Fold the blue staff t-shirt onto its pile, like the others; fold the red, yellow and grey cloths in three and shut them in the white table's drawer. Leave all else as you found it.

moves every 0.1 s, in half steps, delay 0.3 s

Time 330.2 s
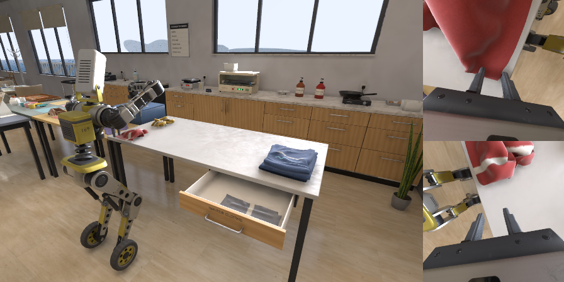C522 R363612640500600500552500585042e414551589 L307659666501600500449501414036e237586672

hold
hold
hold
L498504499497500501495
hold
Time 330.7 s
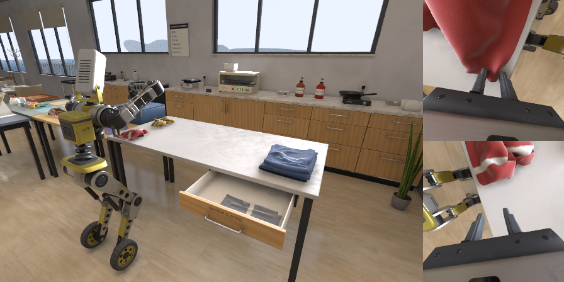C522 R363612640500600500552500585042e414551589 L307659665500600501449501414028e237586672

hold
L498506499500500500500
L498506499500500500493
hold
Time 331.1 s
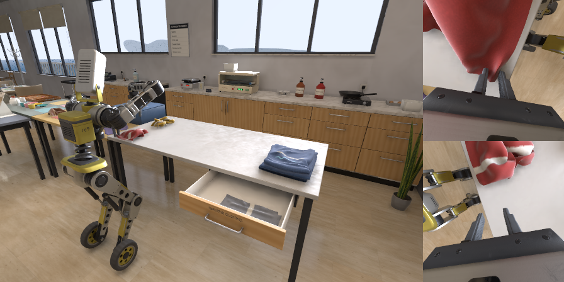C522 R363612640500600500552500585042e414551589 L307659665500600500449500414023e237586672

hold
hold
L499506497497500501494
hold
hold
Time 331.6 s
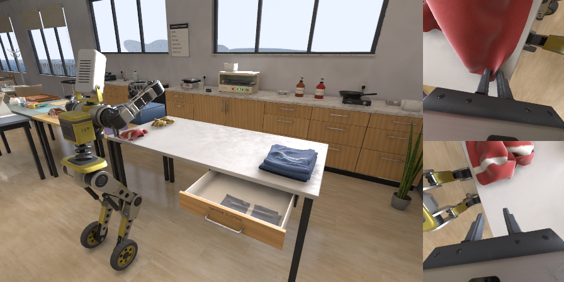C522 R363612640500600500552500585042e414551589 L307659666501600501449501414016e237586672

hold
L497506497499500502497
hold
L498506499
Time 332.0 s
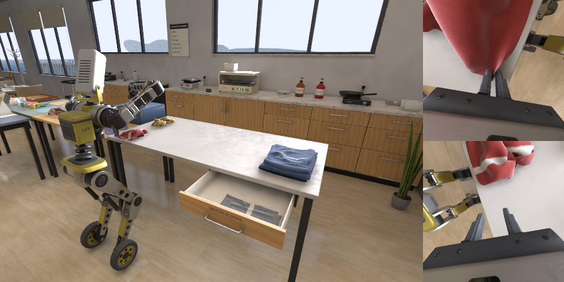C522 R363612640500600500552500585042e414551589 L307659666501600500449501414010e237586672

hold
L498506499498500499495
hold
hold
L498506499499500502500
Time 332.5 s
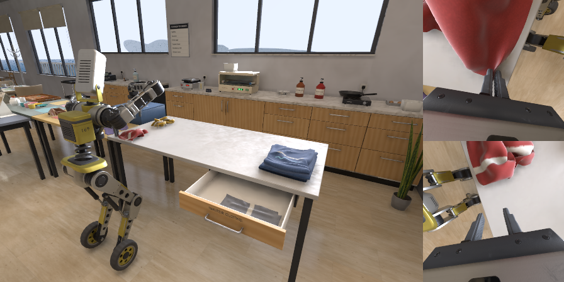C522 R363612640500600500552500585042e414551589 L307659665500600501449501414006e237586672

hold
hold
hold
hold
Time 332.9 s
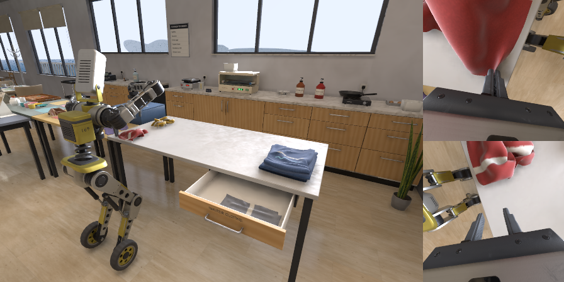C522 R363612640500600500552500585042e414551589 L307659665500600501449501414002e237586672

R507500498505500504500 L500492500
R515498495509502510503 L504476501
R523496489514504514500 L509458503
R526496488517504517495 L511446506
R527494488517504519500 L510440508e504472499
R527494490517504519496 L512438508e506468500
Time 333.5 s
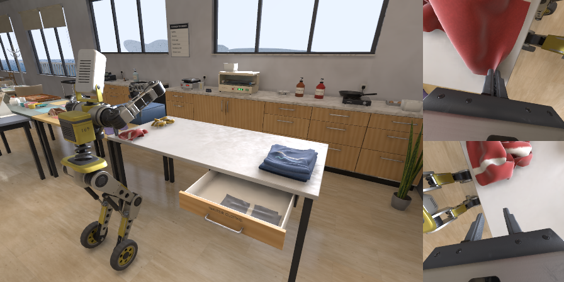C522 R364612639497600504553499585045e417552586 L307657666500600500450500414002e237585672

R524494493519504517500 L514438507
R519494494519504517500 L514438509
R516492497519504519500 L515436512
R513490500519506519500 L518434510503502499500
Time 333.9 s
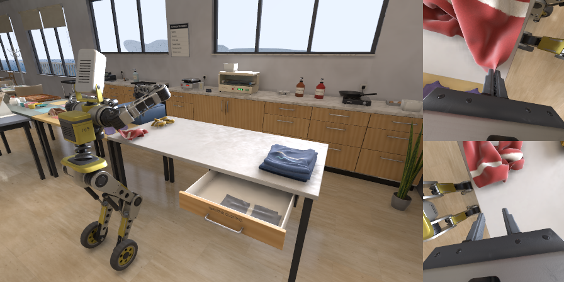C522 R370611637484597517556495582039e427557574 L309644667500600500449500414002e238580672

R508492501519506519500 L517432512508504494500
R506492502521506520497 L518432515512506489500
R504488506521506520500 L520432516513508488500
R506488506520506522496 L521430518512508489500e503470492
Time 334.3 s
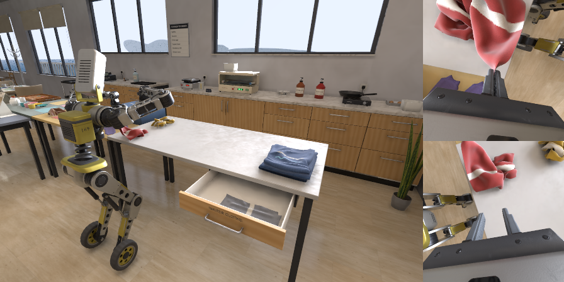C522 R374609636472590533560491579039e434563561 L313629669501600501449501414002e240574672

R507488505522506523500 L523428519514508490500
R507488505522506523500 L523426519515506488500
R505488504521506520500 L523426519515506488500
R504488506521506520500 L522426521513508488500
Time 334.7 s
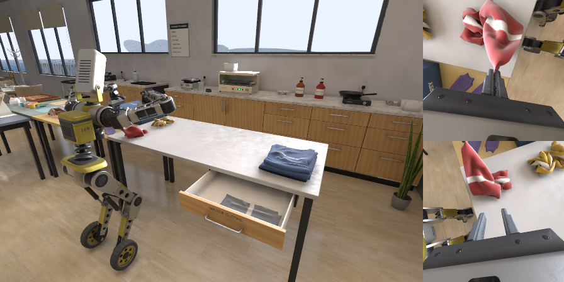C522 R375606637460578547566488575035e437571551 L317614673509599510445513418002e241569671

R506486506522506523503 L524424521513508488500
R506486506522506523497 L526424522515508488500
R507486505521506520500 L528422523515508488500e515468493
R504484506520506522495 L527420524515508488500
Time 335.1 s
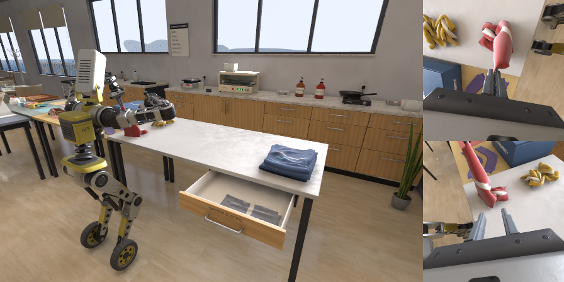C522 R376604638451562561571487569035e439578542 L322597677519596519442527423002e242564670

R504484506522506523500 L527420524515508488500
R506484506522506521500 L527418524515506488500
R506484506520506522500 L529416525515506488500
R504482506520506522500 L529416525515508488500
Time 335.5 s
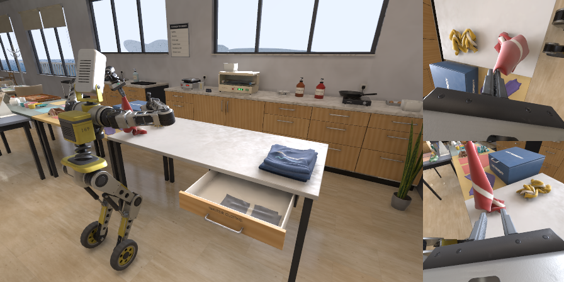C522 R378600639446542572576489564031e439583535 L328579682529592528441540430002e246557668

R506482506522506521500 L529416527515508488500
R506482506522506521496 L531416528515506488500e528468487
R506484506519506519500 L529420525513506488500
R504486506516506516500 L526428522512506489500
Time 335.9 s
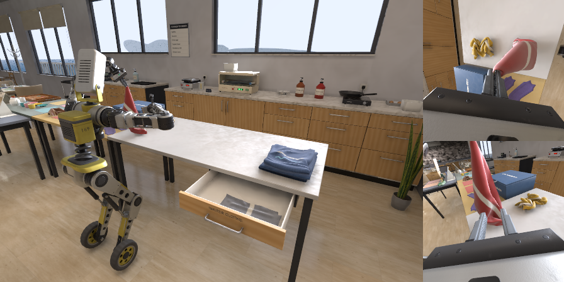C522 R379596641444521580581492558031e438588530 L335561687539585535441552438002e252551667

R502486505516504516500 L524432523512506491500
R502486505517504517500 L524430523512506491500
R507488505516506516500 L524434521512506491500
R505490504512504513500 L519448517509504493500
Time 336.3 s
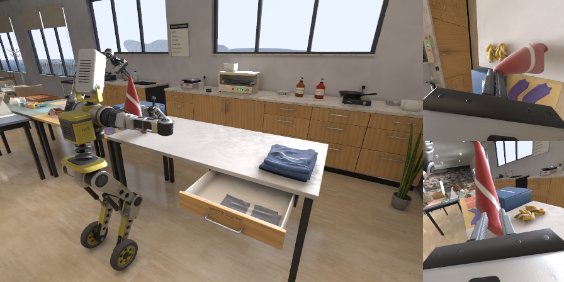C522 R380593642447501585585496553027e437596529 L341543693547578541443562447002e259545664

R503494503508502507500 L513464511506502494500
R501498503505502504500
L502496501
hold
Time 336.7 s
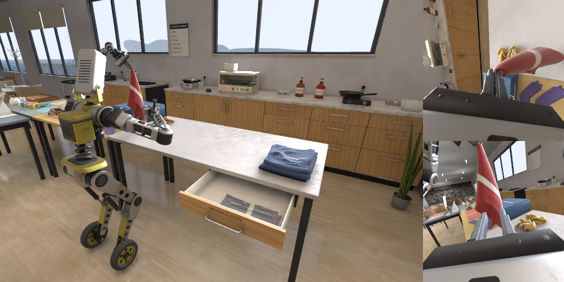C522 R381590643450485585586499550027e435610530 L346529697553572544445569454002e267540662

hold
hold
hold
hold
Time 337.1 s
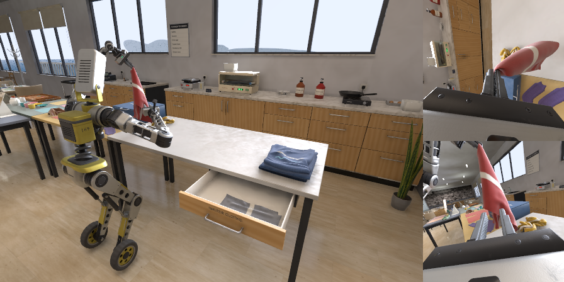C522 R382590643451482586587500549027e434613530 L347527698555571545445571455002e268540661

hold
hold
hold
hold
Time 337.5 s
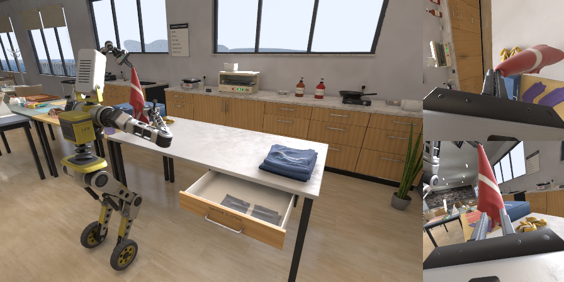C522 R382590643451482586587500549027e434613530 L347527698554571545445571455002e268540661

hold
hold
hold
hold
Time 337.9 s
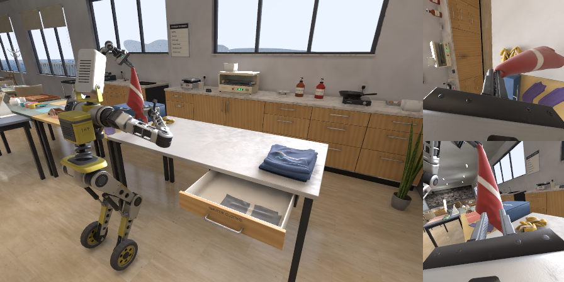C522 R382590643451482586587500549027e434613530 L347527698554571545445571455002e268540661

hold
hold
hold
hold
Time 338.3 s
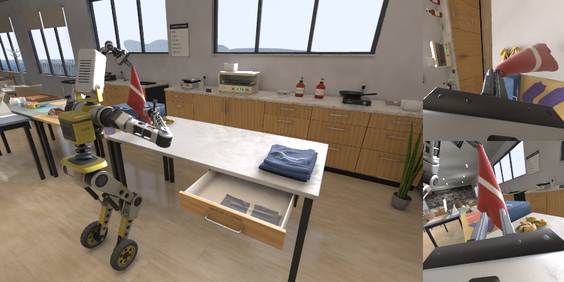C522 R382590643451482586587500549027e434612530 L347527698554571545445571455002e268540661

hold
hold
hold
hold
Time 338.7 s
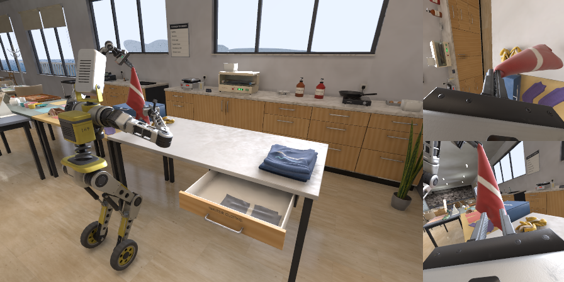C522 R382590643451482586587500549027e434612530 L347527698554571545445571455002e268540661

hold
hold
hold
hold
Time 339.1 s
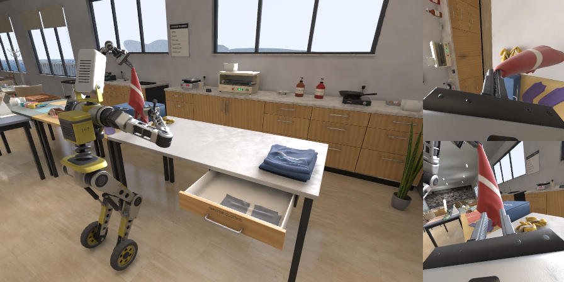C522 R382590643451482586587500549027e434612530 L347527698554571545445571455002e268540661

hold
hold
hold
hold
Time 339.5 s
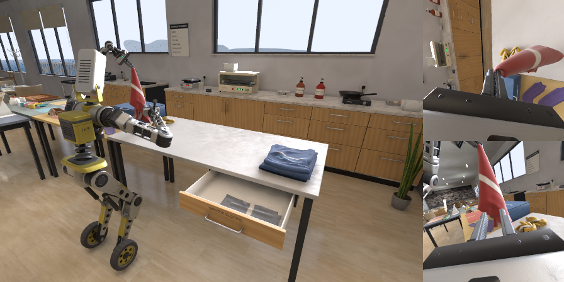C522 R382590643451482586587500549027e434613530 L347527698554571545445571455002e268540661

hold
hold
hold
hold
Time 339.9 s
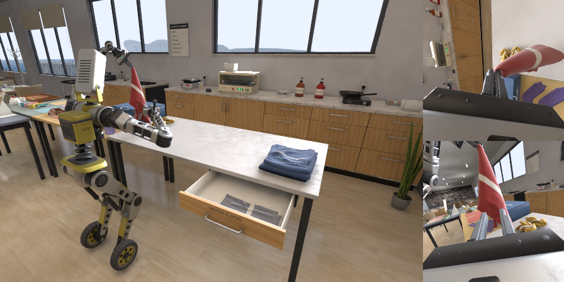C522 R382590643451482586587500549027e434613530 L347527698554571545445571455002e268540661

hold
hold
hold
hold
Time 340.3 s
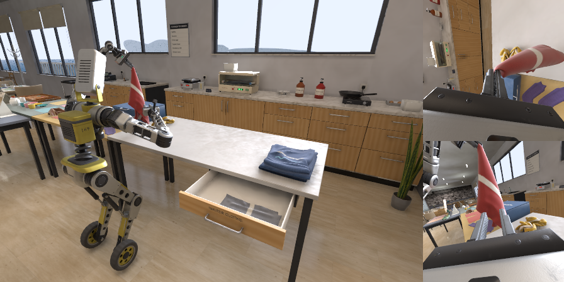C522 R382590643451482586587500549027e434613530 L347527698554571545445571455002e268540661

hold
hold
hold
hold
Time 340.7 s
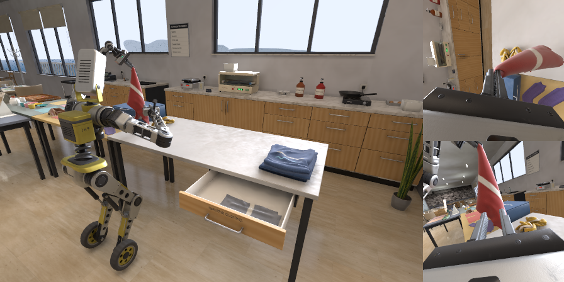C522 R382590643451482586587500549027e434613530 L347527698554571545445571455002e268540661

hold
hold
hold
hold
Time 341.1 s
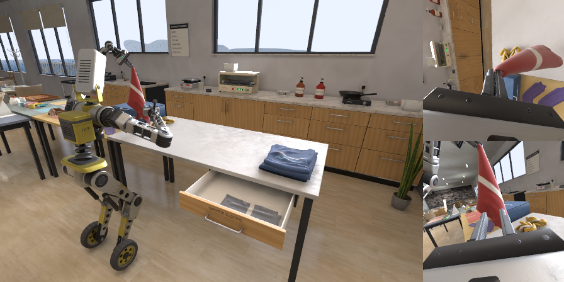C522 R382590643451482586587500549027e434613530 L347527698554571545445571455002e268540661

hold
hold
hold
hold
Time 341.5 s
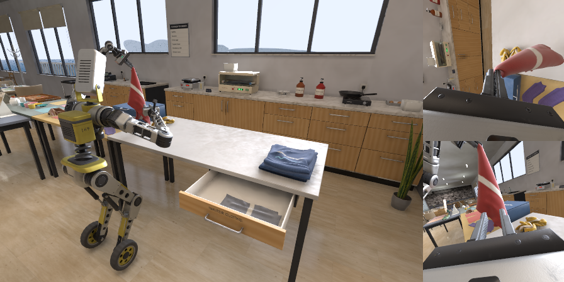C522 R382590643451482586587500549027e434613530 L347527698554571545445571455002e268540661

hold
hold
hold
hold
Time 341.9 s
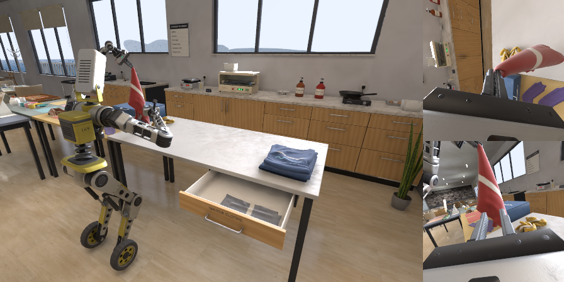C522 R382590643451482586587500549027e434613530 L347527698554571545445571455002e268540661

hold
hold
hold
hold
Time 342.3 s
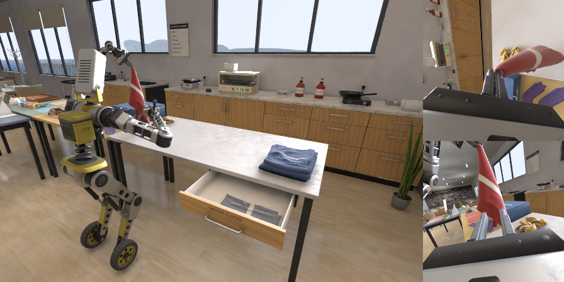C522 R382590643451482586587500549027e434613530 L347527698554571545445571455002e268540661

hold
hold
hold
hold
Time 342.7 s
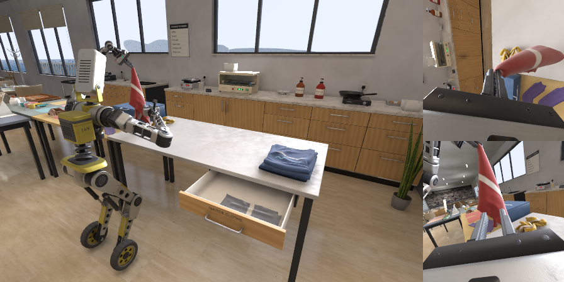C522 R382590643451482586587500549027e434613530 L347527698554571545445571455002e268540661

hold
hold
hold
hold
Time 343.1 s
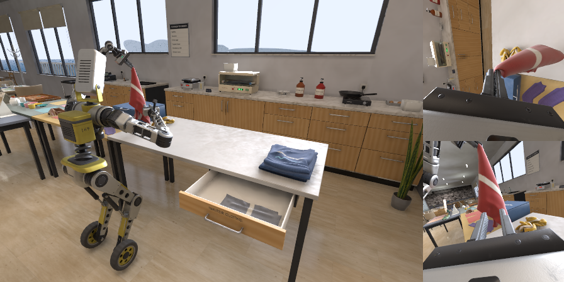C522 R382590643451482586587500549027e434613530 L347527698554571545445571455002e268540661

hold
hold
hold
hold
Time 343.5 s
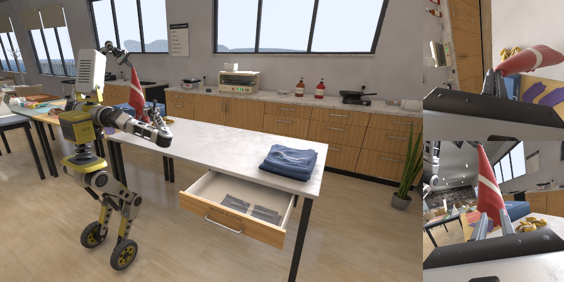C522 R382590643451482586587500549027e434613530 L347527698554571545445571455002e268540661

hold
hold
hold
L500500500497494497500
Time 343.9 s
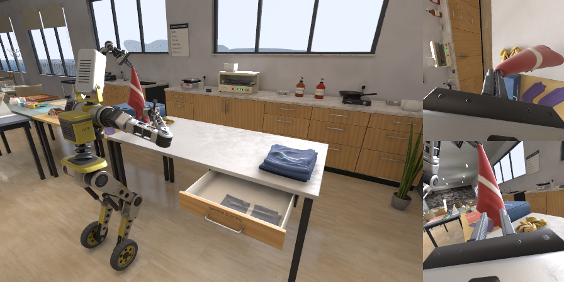C522 R382590643451482586587500549027e434613530 L347527698554571545445571455002e268540661

L503500499492488493500
L503498497487482489500
L504498495481476487500
L504500495479474486500
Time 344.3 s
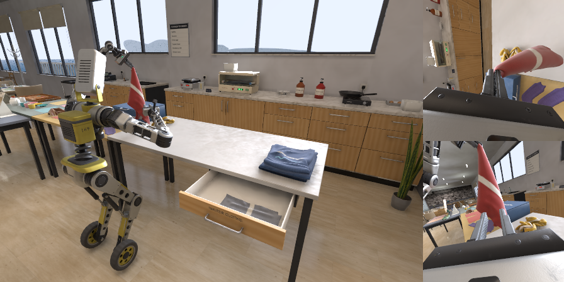C522 R382590643451482586587500549027e434613530 L347527698554571545447571453002e268540661

L504500495481474487500
L502500494481474487500
L504500495481474487500
L503500497481476487500
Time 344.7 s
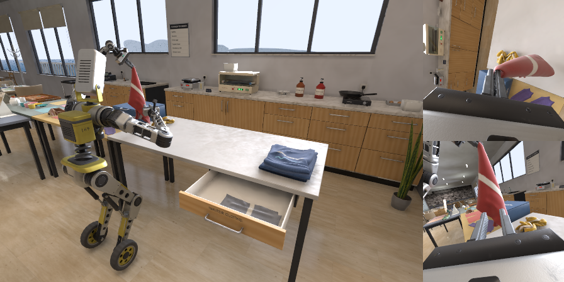C522 R382590643451482586587500549027e434613530 L348527697553572545463567436002e269539660

L503500497481476487500
L504500495481474487500
L504500495481474487500
L504500495481474487500
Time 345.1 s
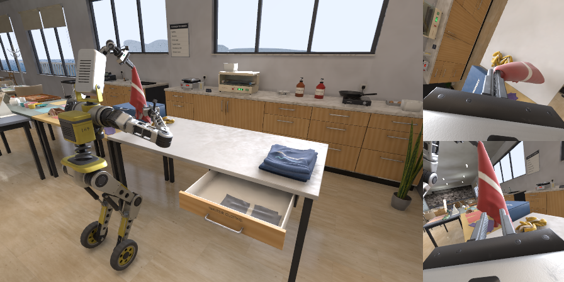C522 R382590643451482586587500549027e434613530 L349527696551573545483560422002e271538659

L502500494481474487500
L502500494481474487500
L504500495483474488500
L504500495483474488500
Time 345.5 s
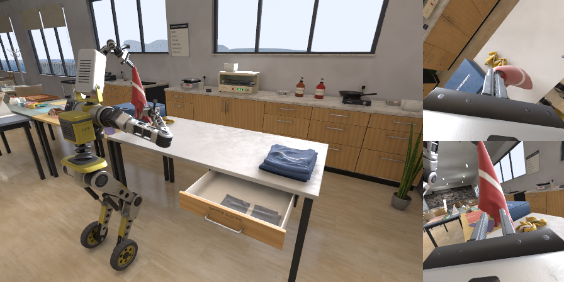C522 R382590643451482586587500549027e434613530 L350527695550575544505548412002e272537659

L504498495483472488500
L504498495481472487500
L504500495482474485500
L503502497484474486500
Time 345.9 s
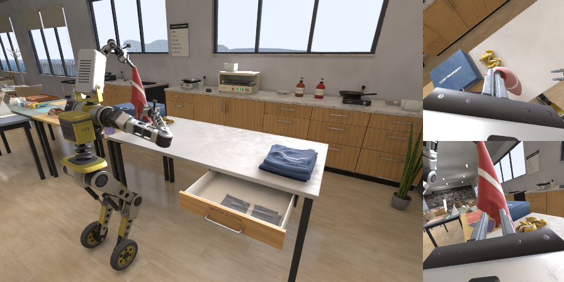C522 R382590643451482586587500549027e434613530 L350527694548576543527534410002e274536658

L503502497483474488500
L505500498483474488500
L505500498484472486500
L505500498484472484500
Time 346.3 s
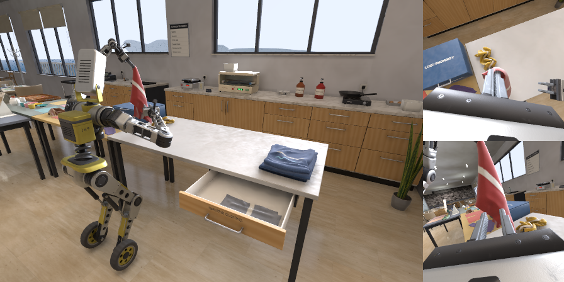C522 R382590643451482586587500549027e434613530 L351527693547577543549518414002e275535657

L505500498484474486500
L503498497484474486500
L503498497486472486500
L505500498486472486500
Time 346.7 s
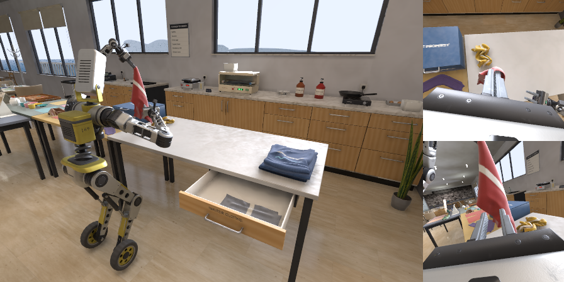C522 R382590643451482586587500549027e434613530 L352527692547577543567501425002e276535656

L505500498484474484500
L505500498484474484500
L503500497484472486500
L506500496486472486500
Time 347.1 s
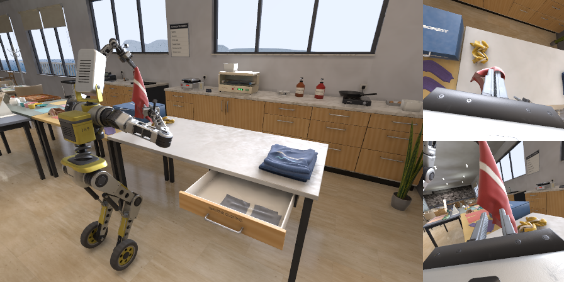C522 R382590643451482586587500549027e434613530 L353527692546578543580485442002e277534655

L506500496486474486500
L505500498484474484500
L503500499484472484500
L503500499486472486500
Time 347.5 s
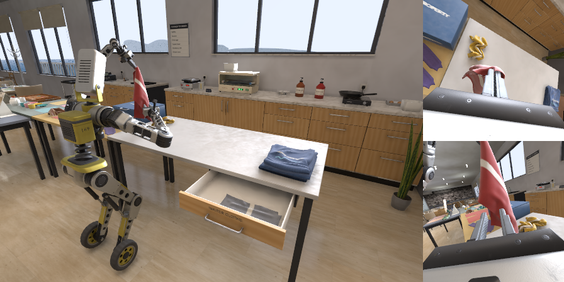C522 R382590643451482586587500549027e434613530 L354527691546578543588470462002e278534655

L506498496486474486500e501492490
L506498496484474484500
L505500498484474484500
L504502499486476486500
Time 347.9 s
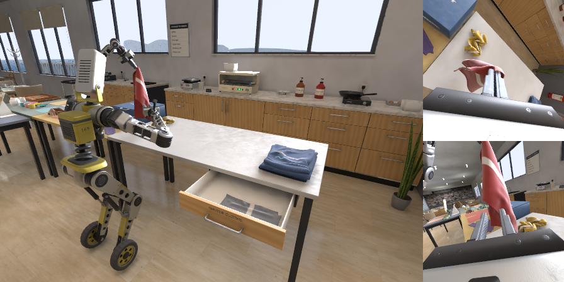C522 R382590643451482586587500549027e434613530 L355527691545578544589457485002e278533654

L503500499489478490500
L503500497491482490500
L503500499494488494500
L500500500497494497500
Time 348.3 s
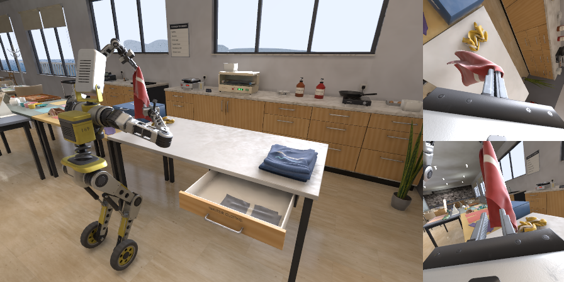C522 R382590643451482586587500549027e434613530 L356527690545578544584446508002e279532653

hold
hold
hold
hold
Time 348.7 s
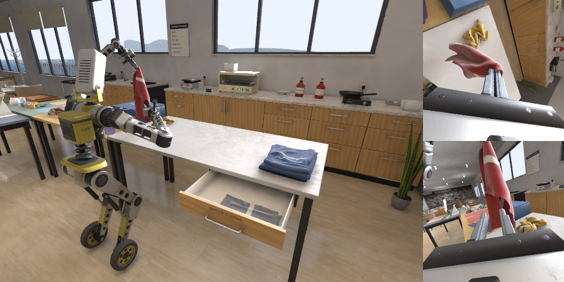C522 R382590643451482586587500549027e434613530 L357527690545578544580443519002e279532653

hold
hold
hold
hold
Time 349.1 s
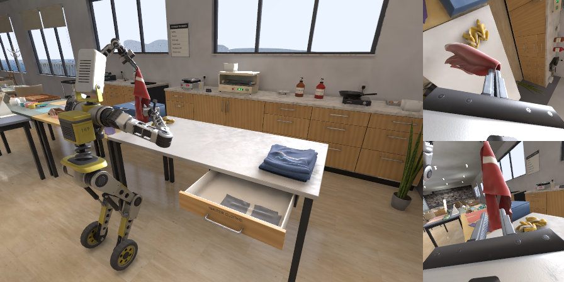C522 R382590643451482586587500549027e434613530 L357527690545578544580443519002e279532653

hold
hold
hold
hold
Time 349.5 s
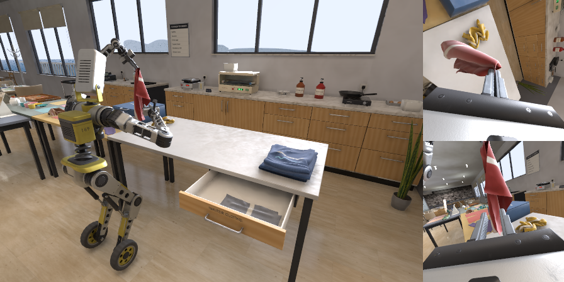C522 R382590643451482586587500549027e434613530 L357527690545578544580443519002e279532653

hold
hold
hold
hold
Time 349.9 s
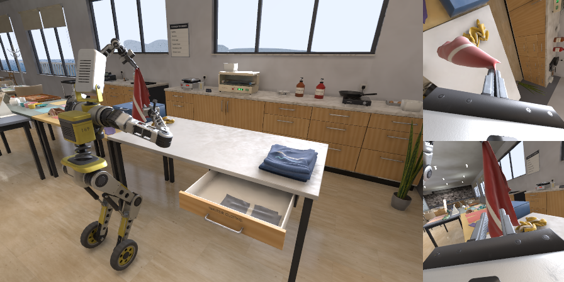C522 R382590643451482586587500549027e434612530 L357527690545578544580443519002e279532653

hold
hold
hold
hold
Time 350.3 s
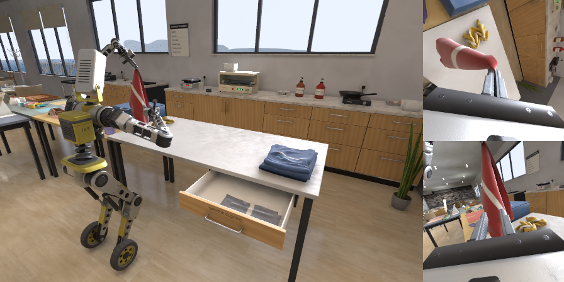C522 R382590643451482586587500549027e434612530 L357527690545578544580443519002e279532653

hold
hold
hold
hold
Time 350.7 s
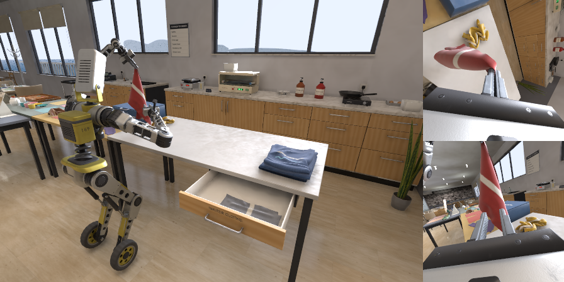C522 R382590643451482586587500549027e434612530 L357527690545578544580443519002e279532653

hold
hold
hold
hold
